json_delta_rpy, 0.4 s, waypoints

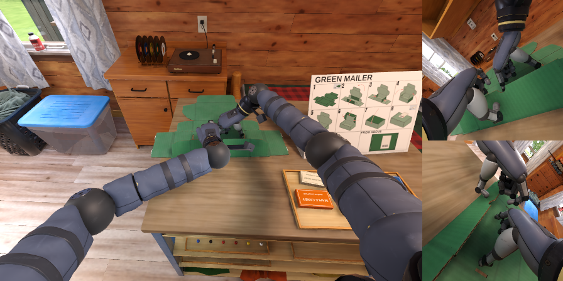R 652 -202 12, 2 -1 -100, 7 100 -1, 74, tips 14 -14 122, 16 108 123, 6 44 75, -10 40 67, -21 39 60. L 621 -128 50, 45 -3 -89, -89 5 -45, 32, tips 18 -14 107, 16 -78 108, 6 -44 74, -10 -40 66, -22 -39 59. Base. Head -12 46. Camera 124 -17 570, 68 -15 -72, -22 -98 0

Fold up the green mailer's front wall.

{"right": {"position": {"x": -5.5, "y": -1.8, "z": -21.4}, "rotation": {"roll": -0.9, "pitch": 1.2, "yaw": 0.3}, "grip": 0.62, "thumb": {"thumb_x": 6.0, "thumb_y": 5.4, "thumb_z": 1.6}, "index": {"index_x": 5.3, "index_y": -1.2, "index_z": 0.1}, "middle": {"middle_x": -0.1, "middle_y": -0.4, "middle_z": 0.1}, "ring": {"ring_x": -0.2, "ring_y": -0.8, "ring_z": 0.2}, "little": {"little_x": -0.1, "little_y": 0.3, "little_z": -0.3}}, "left": {"position": {"x": -13.6, "y": 8.1, "z": 10.0}, "rotation": {"roll": 0.1, "pitch": 4.1, "yaw": -4.9}, "grip": 0.31, "thumb": {"thumb_x": -2.0, "thumb_y": -0.5, "thumb_z": -1.0}, "middle": {"middle_x": 0.0, "middle_y": 0.5, "middle_z": -0.3}, "ring": {"ring_x": 0.0, "ring_y": -0.1, "ring_z": 0.0}, "little": {"little_x": 1.0, "little_y": 0.3, "little_z": -0.1}}, "base": {"forward": -0.7, "left": 0.0, "turn_left": 0.0}}
